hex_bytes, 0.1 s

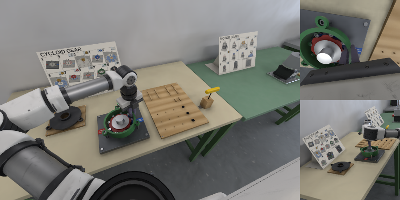R -90 486 380, 0 100 -1, 76 1 65, 9. Base. Camera 535, 0 72 70, 100 0 0

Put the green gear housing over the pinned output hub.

808801827800800800FF0800800800
